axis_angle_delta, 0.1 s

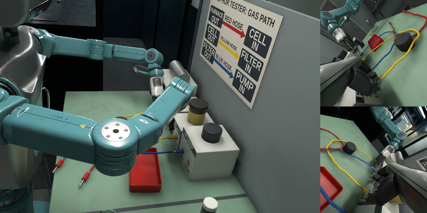R 592 -72 118, 16 -1 -99, 8 100 0, 30, tips 15 24 124, 21 69 125, 4 69 125. L 594 134 59, 13 -5 -99, 3 100 -5, 7, tips 16 -33 124, 21 -54 126, 4 -55 125. Base. Camera 325 -806 656, 25 82 -51, 97 -22 11

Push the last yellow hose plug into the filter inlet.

right position: 0.1 0.0 -0.1; rotation: -0.05 1.00 0.03 0.1; gripper: 3.1; thumb: 0.0 0.0 0.0; index: 0.0 0.1 0.0; middle: 0.0 0.1 0.0
left position: 1.0 0.1 -0.1; rotation: 0.00 -0.83 0.56 1.0; gripper: 0.0; thumb: 0.1 -1.9 -0.6; index: -0.1 1.3 -0.5; middle: 0.0 0.6 -0.3
base: 0.0 0.0 0.0
